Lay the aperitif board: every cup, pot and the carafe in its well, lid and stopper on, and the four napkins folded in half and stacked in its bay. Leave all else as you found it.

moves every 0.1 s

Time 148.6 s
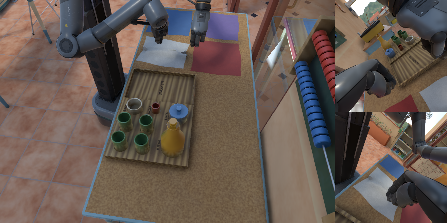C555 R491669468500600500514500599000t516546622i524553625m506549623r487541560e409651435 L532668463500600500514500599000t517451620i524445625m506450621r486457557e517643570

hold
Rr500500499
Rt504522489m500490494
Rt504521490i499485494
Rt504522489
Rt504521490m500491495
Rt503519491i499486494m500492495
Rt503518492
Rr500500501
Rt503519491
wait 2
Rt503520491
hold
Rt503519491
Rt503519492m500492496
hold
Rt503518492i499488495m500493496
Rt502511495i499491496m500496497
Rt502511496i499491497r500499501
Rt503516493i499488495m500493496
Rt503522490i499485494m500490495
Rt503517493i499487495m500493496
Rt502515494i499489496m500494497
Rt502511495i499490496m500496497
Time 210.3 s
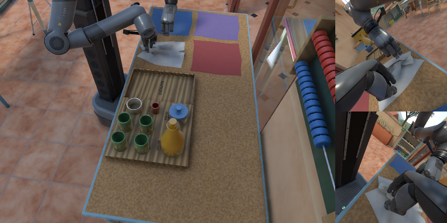C555 R478695488499600499513501599020t517528623i525565625m506565625r487540566e393651442 L501692517500600499514501599005t517464623i524443625m506442625r487459567e484648627

R500501498t501500500i500499500m500499500 L484502495
R499501497t500503500i500496500m500497500 L479503493
R499502496499501500500t500507498i500495499m500495499r500500499 L474504492501500500500
R499502495t499500500i500498500m500498500r500500501 L472505491
R498504494499500500500t500499500i500499500r500500501 L472506491501500499500
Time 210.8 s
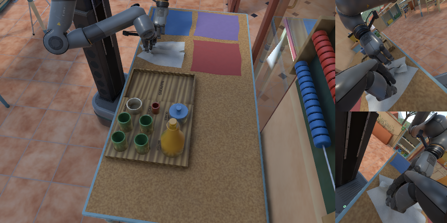C555 R478696486499600498514502599005t517537622i525558624m506558624r487540566e392651442 L489694513500600501514499599005t517464623i524443625m506442625r487459567e478653623

R498510492499500500500t501507498i500495499m500496499r500500499 L478510493501500499500
R498515491499500500500t500499501i500499500m500499500r500500499 L486513495
R499514494499500500500t500501500i500499500m500499500 L493514498
R500511498t501509497i500495498m500495498r500500498 L498513500
R500507500t500500501i500501500m500499500r500500501 L500510501
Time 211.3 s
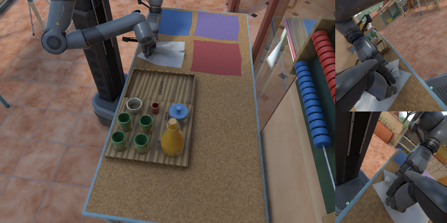C555 R477702482499600497514503599000t517539622i524555624m506556624r487540565e391650442 L482701511501600502514498599005t517464623i524443625m506442625r487459567e474655621

R500504500t501506498i500497499m500497499r500500499 L500507500
R500504500t499495502i500503501m500504501r500500502 L500506500
R500505500m500503501 L500505500
R500505500 L500504500e495501499
R500504500 L500504500
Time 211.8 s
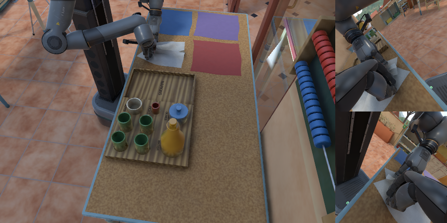C555 R477705482499600497514503599004t517537623i524557624m506557624r487540567e391650442 L482704511501600502514498599005t517464623i524443625m506442625r487459567e472656621

R500503500 L500503500
R500502500 L500503500
hold
Ri500501501 Li500499500
L500502501
Ri500502501 Li500498500
R500503499
Rt501500500 L500502502i500498501
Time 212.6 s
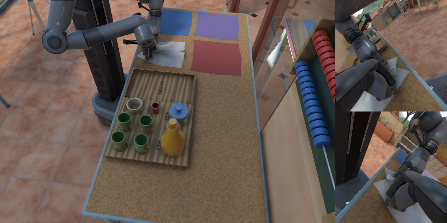C555 R477705482499600497514503599004t517536624i524556624m506557624r487540567e391650442 L482705511501600502514498599005t517464623i524443624m506442624r487459567e472656621

R499503498i500503501 Lt500497499i500501500m500502499
L500502503t501491497i500504499m500505498r500500497
R499503497i500503501 L501502504t501486495i499507497m500507497
R499503496 L501502505m500505498r500500497
R499503496 L501501504t499507503i500498501m500496502r500500502
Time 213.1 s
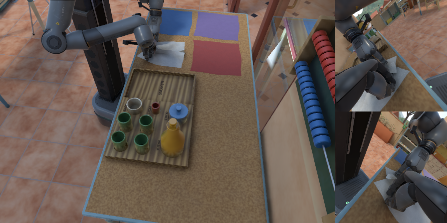C555 R477705482499600497514503599005t517536624i525559625m506557624r487540567e391650442 L482705513501600502514498599000t517456620i524445623m506447622r487459564e472655622

R499503496t499500500 L501501505
R499504495 L502501505501500500500i500497502
R499504494 L502502506t500503501
R499504494 L502503507
R498504493i500497499 L502503508i500502499
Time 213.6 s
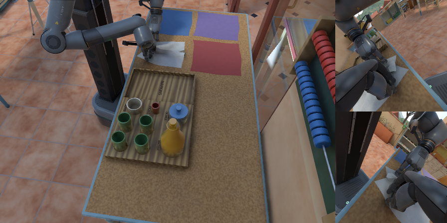C555 R477705481500600498514502599007t516536624i525562626m506557624r487540567e391649441 L482704515501600501514498599006t517463624i525438626m506443624r487459566e472653625

R498504492i500495498 L503504509i500504498
R498505492i499492498 L503504510i499507498
R498505492i499491497 L503503510i499507498
R498504491i499490497 L502503510i499508498
R499504491i499489497 L502503509i499507498
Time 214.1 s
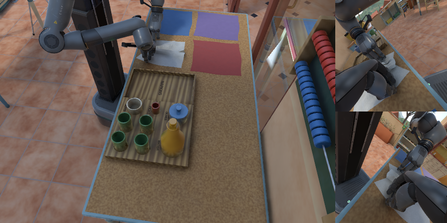C555 R476705478499600498514502599005t516536624i525559625m506557624r487540567e390649441 L484705519501600502514498599005t517463624i525441625m506443624r487459566e472650629

R499503492i499492498e499500501 L502503509
R499503492i499493498 L502502509i500505498
R499503494i500498499 L502502509
R499503493i500504501m500498500 L503502507i500502499
R499503493i500505502 L502502506i500497501
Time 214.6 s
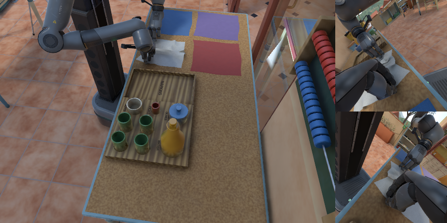C555 R476705475500600497514503599004t516536624i524553623m506560625r487540567e390648441 L484705523501600502514498599003t517464624i524447623m506441625r487459566e472647632

R499503493i500504502m500497500 L502502506i500496502
R499503494m500496500 L502502505
R499504495 L502502505m500502500
R499504495 L502502504
R499504494m500495499 L501503504
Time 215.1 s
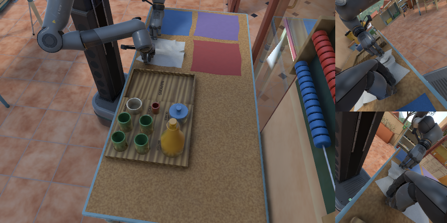C555 R476705474500600498514502599006t516536624i524558625m506560625r487540567e389648440 L485705525501600502514498599005t517464624i525440626m506443625r487459566e472645634

L501503503i500502499
R499504495i500500499 L501503503
Rm500498499 L501503503i500504498m500499500
Rm500502500 Li500505498
Ri500496499
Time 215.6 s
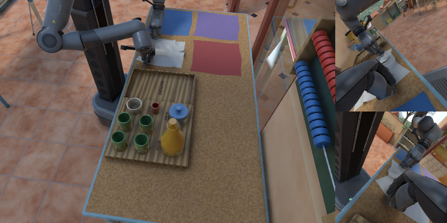C555 R476705473500600498514502599005t516536624i525560625m506555624r487540567e389647440 L485705526501600502514498599005t517463624i525442624m506442625r487459566e472644635

Li500503499
R499503498i500495499m500501500 Li500500501
R499500498 L501498500i500498501m500501500
R499496498i500494499 L501493500
R501489499 L501486500
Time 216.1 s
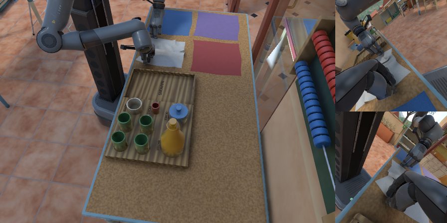C555 R475704473499600497514503599004t516536624i524555624m506557624r487540567e389647440 L485703526501600503514497599004t517463624i524442624m506443625r487459566e473644635

R503484500499500500500i500501500 L503483499
R513486502i500503501 L511485494
R524490504 L521490487
R534495504500500501500 L531495482
R539498505 L537499480
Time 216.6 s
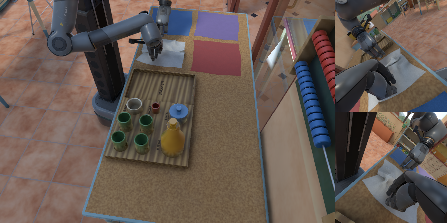C555 R487698474498600496514504599005t516536624i524558625m506557624r487540567e399650437 L496697520501600503514497599004t517463624i524442625m506443625r487459566e481646631

R541500506e541513503 L537500479
R540500506e540511505 L536500479
R536500506 L533500481
R532500505 L530500483500500500500
R528502504 L526502485
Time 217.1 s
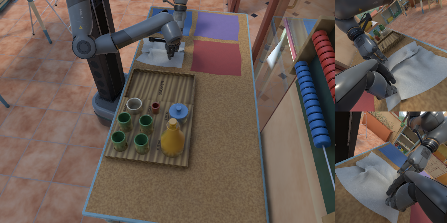C555 R507698477498600496514504599005t516536624i524558625m506557624r487540567e420655439 L514697510500600503514497599004t517463624i524442625m506443625r487459566e494649619

R523504503 L521504488e509504485
R515508502 L513508493
R507511501 L506511497
R502510501 L501510499
R500507500 L500507500
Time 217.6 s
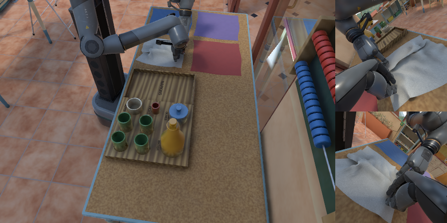C555 R513703478498600496514504599005t516536624i524558625m506557624r487540567e427655441 L519702507500600503514497599004t517463624i524442625m506443625r487459566e497651614

R499505500 L500507501
R499505500 L500507500
R500505500 L500506500
R500504500 L500504500
R500503500 L499503500
